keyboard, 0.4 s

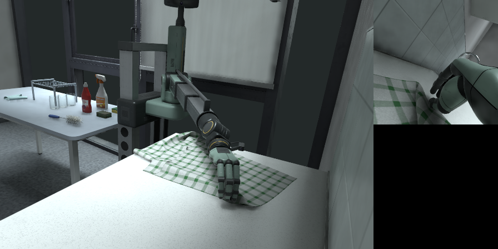R 137 362 558, 3 79 -61, 3 -61 -79, 8, tips 15 36 124, 21 59 125, 4 60 126, -13 60 122. Camera 1292, 2 30 95, 100 -7 0

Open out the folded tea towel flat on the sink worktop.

> a1 r1 s26 k3 z7 thumb 0 -3 1
